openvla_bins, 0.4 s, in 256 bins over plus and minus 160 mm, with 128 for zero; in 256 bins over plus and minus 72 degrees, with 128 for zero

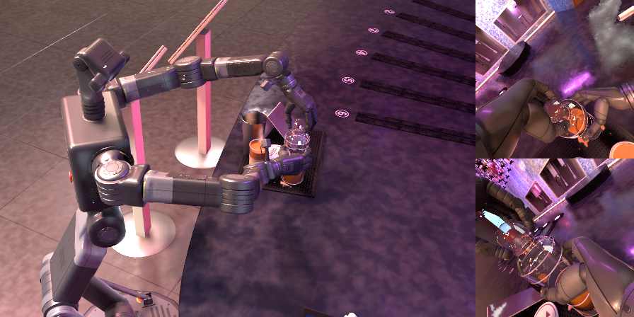R 199 -32 1886, 19 -43 88, 98 14 -14, 64, tips 15 9 124, 21 88 125, 4 88 125, -13 89 122, -27 87 109. L 203 -106 1823, -1 80 59, -86 -31 40, 39, tips 24 -20 124, 21 -75 125, 3 -73 125, -12 -68 122, -28 -70 109. Camera 2239, 3 -79 -61

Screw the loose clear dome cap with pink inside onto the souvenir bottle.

128 128 128 128 128 128 129 128 128 128 128 128 128 128 128 128 128 128 128 128 127 128 128 128 128 128 136 134 63 125 128 128 128 128 128 128 128 128 128 128 128 128 128 128
